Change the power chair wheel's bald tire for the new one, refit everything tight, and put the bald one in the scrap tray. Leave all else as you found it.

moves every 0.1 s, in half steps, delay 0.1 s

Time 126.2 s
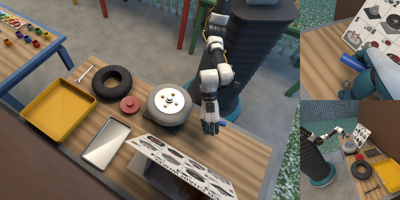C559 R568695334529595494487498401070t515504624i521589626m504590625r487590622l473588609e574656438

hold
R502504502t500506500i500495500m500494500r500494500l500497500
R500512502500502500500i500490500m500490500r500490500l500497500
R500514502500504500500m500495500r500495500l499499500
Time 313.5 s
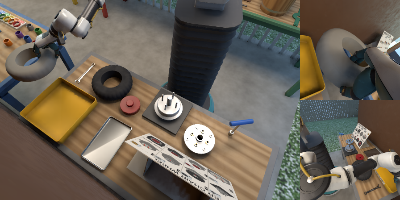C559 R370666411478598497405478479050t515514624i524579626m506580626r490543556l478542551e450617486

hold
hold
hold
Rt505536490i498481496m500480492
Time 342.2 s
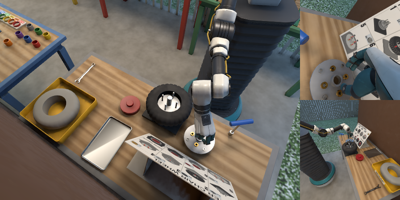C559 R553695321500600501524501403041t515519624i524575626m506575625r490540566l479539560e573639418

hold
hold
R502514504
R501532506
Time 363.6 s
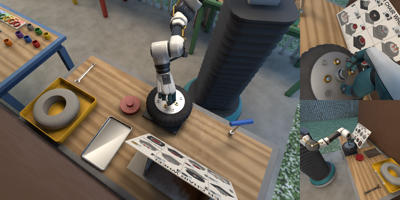C559 R516682362500600498524499403040t515519625i523574625m506574625r490540566l479539560e536643459

R526480443502530500500
R526498430502534500500
R519504452502522500500
R508500483500508500500
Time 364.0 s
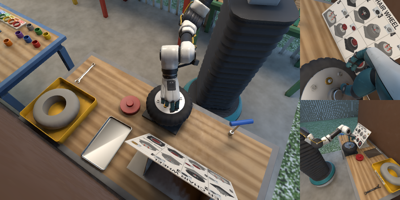C559 R521681349500600500504500400040t515519625i523574625m506574625r490540566l479539560e547646446

hold
hold
hold
hold
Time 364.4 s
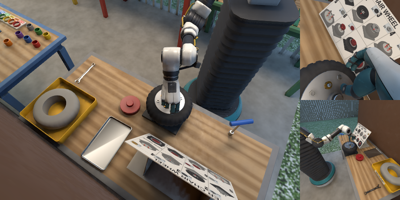C559 R520681350500600500504500400040t515519625i523574625m506574625r490540566l479539560e547647446

R506494501
R508494501
hold
hold
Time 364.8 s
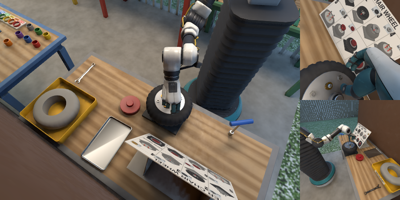C559 R521680350500600500504500400040t515519625i523574625m506574625r490540566l479539560e548647446

hold
Rt500499500i500502501m500499500
Rt500492501i499510502m499489494
Rt500481501i496521501m499475477
Rt500475499i495525498m500471458
Rt500476497i494521496m501481460
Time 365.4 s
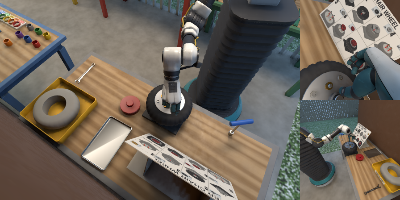C559 R521680350500600500504500400054t515503626i520594627m505549602r490540566l479539560e548647446

Ri495512497m501493476
Rm501500489
hold
Rm500501496
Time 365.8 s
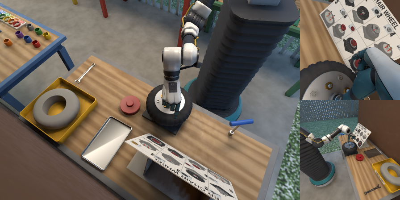C559 R521680350500600500504500400072t515488623i515606624m506544575r490540566l479539560e548647446

hold
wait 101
R502498500t500514502i499492502
R502500500t500517500i499488502
R502504500t500516497i500488501
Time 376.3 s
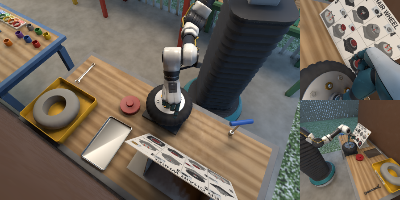C559 R521681349500600500504500400053t515501624i515596626m506544574r490540566l479539560e548647446

R502506502t500512491i500488495
R502508502t501512484i500489490
R502512500t501510486i501487483
R502514500t501511490i501489486
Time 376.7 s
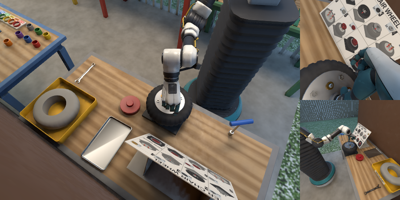C559 R521684349500600500504500400031t516516608i515580612m506544574r490540566l479539560e548647446

R502514500t501511496i502490492
R502512502t501511499i501490498
R502510502t500504500i500497500
R504512502t500501499i501496498m500500499r500500499l500500499
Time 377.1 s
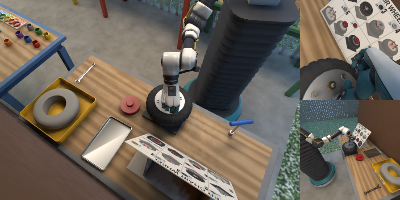C559 R521687349500600500504500400016t517526606i517570608m506544574r490540566l479539560e549648446

R504516500t500497500i501495500m500499500r500500501l499500500
R504514502t501500500i500495500m500500501l499500500
R502512504t500502501i500497501m500500501r500500501l500500501
R501510506t500503500l501500500
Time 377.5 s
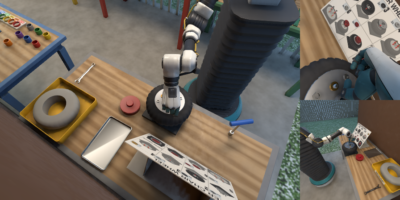C559 R521690349500600500504500400012t519527606i517566608m506543574r490540566l478539560e550648445

Rt499505499i501493498m500500498r500501498l501500499
Rt499510496i502487494m500500497r500500497l501500497
Rt500511496i503487494m500500497r500500497
R502492502t499496502i499505502m500500502r500500501l500500501
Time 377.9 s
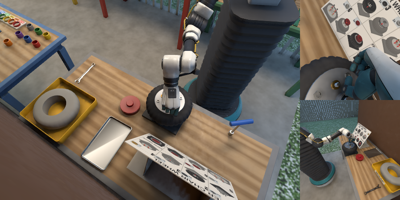C559 R521691349500600500504500400000t518536603i519555603m506543572r490540564l479539558e550648446

R507472507500496500500m500500502
R514452516500492500500m500500502r500500502
R528462535500482500500m500500501
R540484555500472500500t500499500
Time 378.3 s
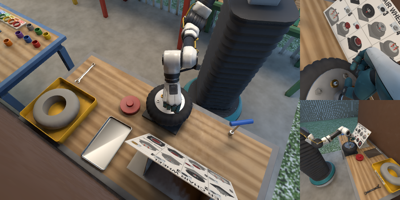C559 R524684353500600500511500401010t517528607i518565608m506543574r490540566l479539560e547648450

R545498563500468500500
R542506557500470500500
R528524535500480498500
R513536513500490498500
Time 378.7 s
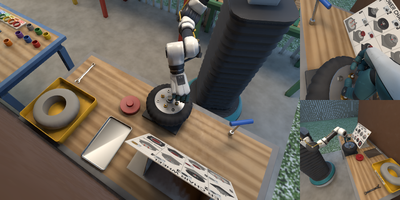C559 R531687364499600500531500405011t517528606i517565608m506543574r490540566l479539560e544650462

R506526503
hold
hold
hold
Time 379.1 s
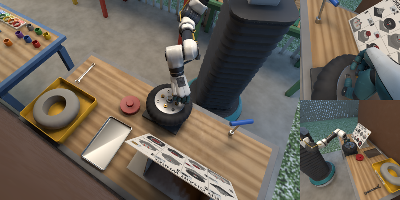C559 R532690365500600500532500405011t517528606i517565608m506543574r490540566l479539560e545650462

hold
hold
R500496500
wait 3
R500504502
R500510504
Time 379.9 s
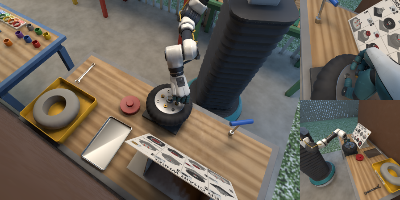C559 R531691364500600500532500405011t517528606i517565608m506543574r490540566l479539560e545650462

R500512504
R502510504
R502506502
R502502500
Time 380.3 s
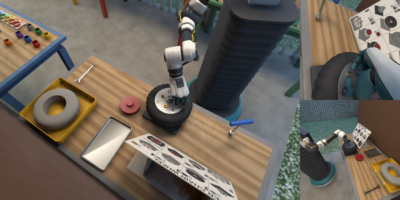C559 R531693365500600500532500405011t517528606i518565607m506543574r490540566l479539560e545651463

R502500500
hold
Ri500501501
hold
Rt500505500i500496501
hold
Ri500495500
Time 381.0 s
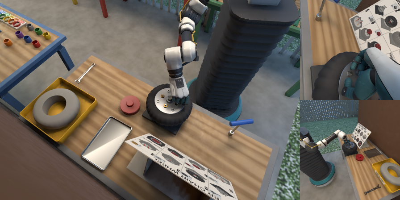C559 R531693365500600500532499405008t517530606i518564608m506543574r490540566l479539560e545651463

Ri501495500
Rt500502500i501495500
hold
Rt500499500i499500500
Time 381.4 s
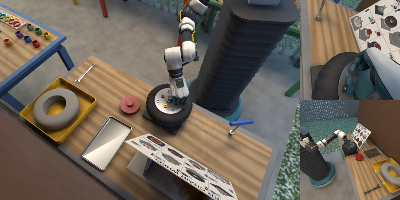C559 R531693365500600499532499405002t517533606i519559608m506543574r490540566l479539560e545651463

Rt500501498i500498498m500500498r500500498l500500498
R502498502m500500497r500500497l501500497
R502494502t501504498i501496499m500500497
R504488502m500500497r500500497l501501497
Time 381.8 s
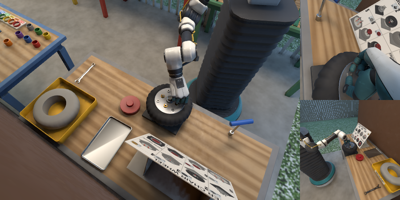C559 R531693365500600500532500405002t518534605i518558607m506543572r490540563l479539557e545651463

R504484502m500500497r500500497
R502482500t500503499m500500497l500500498
R500480500m500500497r500500497l500500498
R495474506500496500500i500496498m500500497l500500498
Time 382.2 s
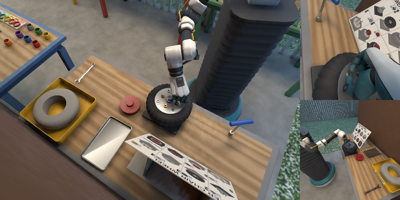C559 R531690365500600500532500405001t518534606i519558608m506543568r490540560l479540555e544650463

R489470511500490500500
R476480519500478500500m500501498r500501499l500501499
R465492522500470500500
R468500521500474500500
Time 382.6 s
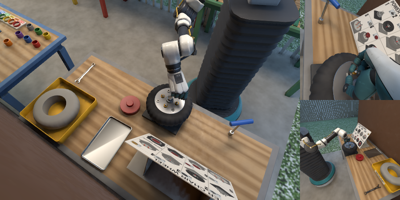C559 R527687368500600500543500410002t518534606i518558608m506544566r490540559l479540553e536644465

R478504514500484500500m500500499r499501499l500501499
R491504507500492500500
hold
R504496500
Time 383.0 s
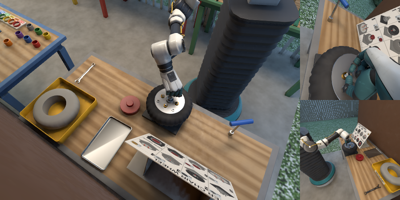C559 R523688371500600500552500415002t518534606i518558608m506544565r490541558l478541552e534642465

hold
hold
hold
R502498500
R504500500
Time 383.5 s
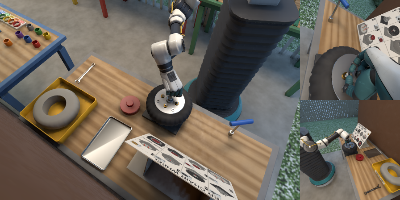C559 R523688371500600500552500415002t518534606i518558608m506544565r490541558l478541552e534642465

hold
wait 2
R500496500
hold
hold
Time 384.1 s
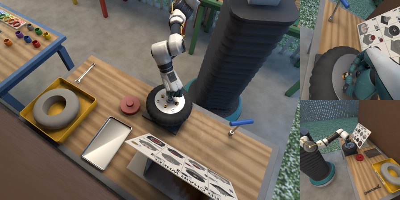C559 R523688370500600500552500415002t518534606i518558608m506544565r490541558l478541552e534642465

R502498500
hold
R502498502
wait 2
R502498500
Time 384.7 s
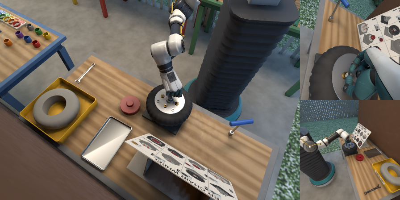C559 R523688371500600500552500415002t518534606i518558608m506544565r490541558l478541552e534642465

R502500500
R502500500
R500500500
R500500500
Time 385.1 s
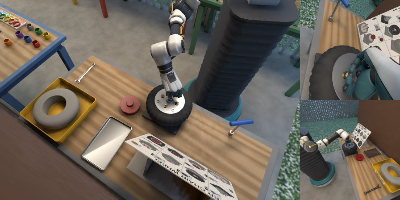C559 R522689370500600500552500415002t518534606i518558608m506544565r490541558l478541552e534642465

R502502500
hold
R502500502
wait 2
Rt500501500i501498499
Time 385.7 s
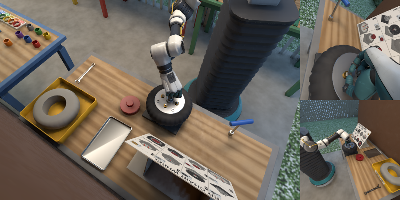C559 R522690370500600500552500415002t518534606i519558608m506544565r490541558l478541552e534643465

Rt500500501i500499500
Rt500497500i500502500
Rt500495501i499504500
Rt500493500i499507500m500500502r500500502l500500502
Rt500497500i499507500m500499506l500498504
Ri500504500m500499507r500499506l500499503
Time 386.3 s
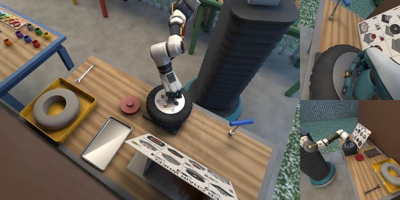C559 R522690371500600500552500415011t518528606i517565608m506544567r490541559l478541554e534643465

Ri500501500m500500506l501498504
Rm500500504r500499505l501499504
Rr500500502l501499503
Rm500500502r500500502
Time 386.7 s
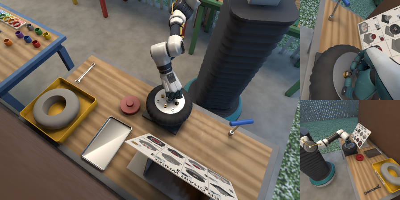C559 R522690371500600500552500415011t518529606i518566608m506543574r490540566l478539559e534643465

R502496500l500500501
hold
hold
R502496500
hold
R502494500
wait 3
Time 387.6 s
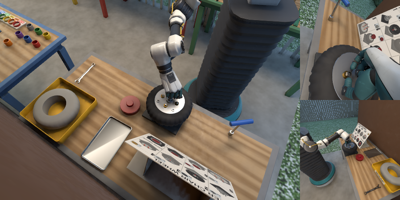C559 R522689370500600500552500415011t518529606i518566608m506543574r490540566l478539559e534643465

R494480495500502500500
R483466490500506500500
R458472479500514500500
R435490471500522500500
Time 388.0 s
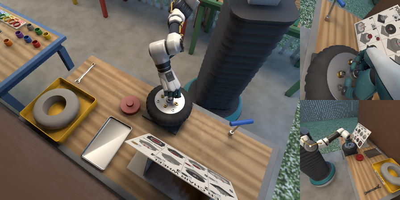C559 R517685368500600500547500412011t518529606i518566608m506543574r490540566l478539559e532640462

R426498464500524500500
R434502464500522500500
R458516475500514502500
R487528491
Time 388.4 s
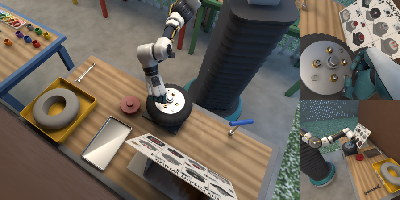C559 R503687361501600500534500406011t518529606i518566608m506543574r490540566l478539559e534638451

R502520500
hold
hold
hold
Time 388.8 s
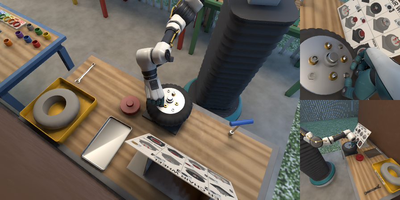C559 R503690361500600500534500406011t518529606i518566608m506543574r490540566l478539559e535638450

R502504502500508500500
R502510504500514500500
R504510504500510500500
R504508502
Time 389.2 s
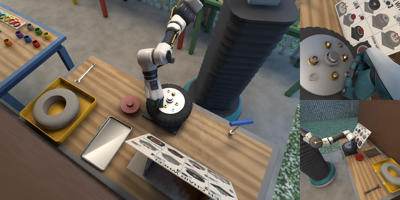C559 R503692361500600500527500404011t518529606i518566608m506543574r490540566l478539559e535640452

R502506502
R502502502
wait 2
Rt500505500i501495500
hold
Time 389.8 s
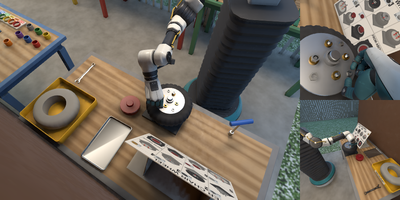C559 R503693361500600500527500404009t518529606i518565607m506543574r490540566l478539559e536640452

hold
Ri500496500
Ri500496500
Rt500501500i500496501
Rt500499500i499500500
